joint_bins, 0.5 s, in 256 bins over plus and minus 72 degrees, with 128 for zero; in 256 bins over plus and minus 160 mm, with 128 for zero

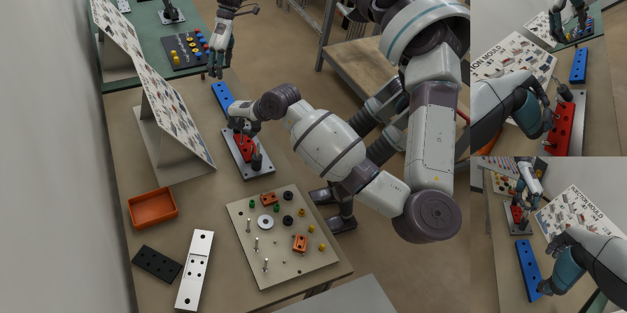R joints 108 60 -79 126 80 -59 12, 611 -123 140, 1 -1 -100, 58 82 0, 71, tips 21 12 153, 34 103 155, 9 104 155. L joints 68 62 -42 131 64 -64 16, 597 172 86, 6 -6 -100, -73 68 -9, 0, tips 24 -44 133, 27 -71 135, 9 -56 78. Torso joints 427. Base. Camera 756 941 885, -12 -64 -76, -98 18 0

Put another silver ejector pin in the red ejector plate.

128 128 128 128 128 128 128 153 128 128 128 128 128 128 128 128 128 129 128 128 128 129 127 128 17 128 131 128 127 123 128 128 129 137 128 128 128 128
